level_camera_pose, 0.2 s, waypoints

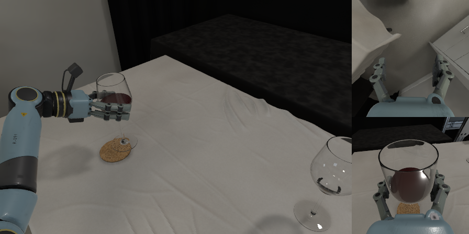R -172 389 567, 79 36 51, 54 -1 -84, 90. L -893 499 734, 0 100 -2, -100 0 9, 104. Camera 569, -3 62 79, 100 4 0
R457597392579536551554499416090 L277625433500600498400500509104

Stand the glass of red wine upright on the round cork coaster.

R452599392579536550554500416075 L277625433500600497400500508104
